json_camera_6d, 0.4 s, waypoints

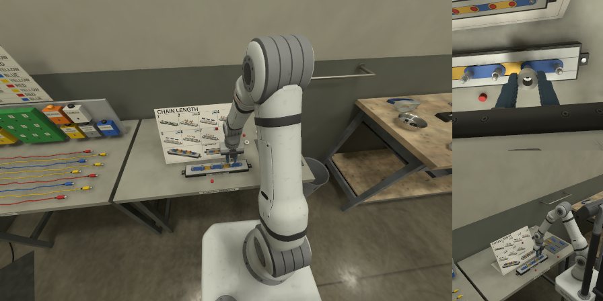R 27 49 802, 0 64 77, 99 -9 8, 27. Base. Camera 1580, 0 -64 -77
{"arm": {"position": [0.027, 0.049, 0.802], "rotation": [-0.120, -0.760, 0.638, 0.993, -0.091, 0.079], "gripper": 0.027}, "base": [0.000, 0.000, 0.000]}

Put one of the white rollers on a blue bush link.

{"arm": {"position": [0.027, 0.056, 0.810], "rotation": [-0.120, -0.760, 0.638, 0.993, -0.090, 0.080], "gripper": 0.019}, "base": [0.000, 0.000, 0.000]}
